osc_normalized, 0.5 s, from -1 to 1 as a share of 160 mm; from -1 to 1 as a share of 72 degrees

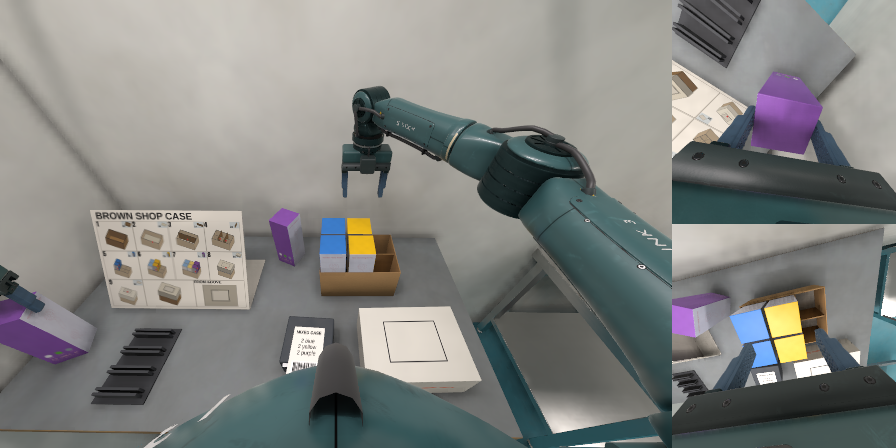R 609 -70 318, 0 0 -100, 1 -100 0, 82. L 344 700 185, -1 0 -100, -39 92 0, 71. Base. Head 0 42. Camera 113 0 650, 74 0 -67, 0 -100 0

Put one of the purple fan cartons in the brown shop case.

[0.000, 0.000, 0.000, 0.000, 0.000, 0.000, -0.48, 0.046, -0.178, 0.098, 0.000, 0.001, -0.035, -0.19, 0.000, 0.000, 0.000, 0.000, 0.000]
